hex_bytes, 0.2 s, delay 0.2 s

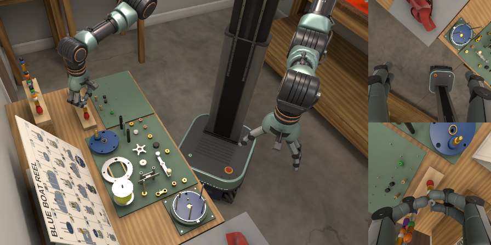R -307 901 870, 0 100 0, -47 0 -89, 1, tips 0 -11 130, 12 7 130, -12 8 131. L 278 696 518, 0 100 0, -92 0 39, 126, tips 0 75 145, 12 -74 147, -12 -74 147. Base. Camera 1007, 6 75 66, 100 -7 0

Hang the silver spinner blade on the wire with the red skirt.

800800800800800800DEF8007D17FF8008597FE8008477FE800800800800800800000800800800800800800800800800800800800
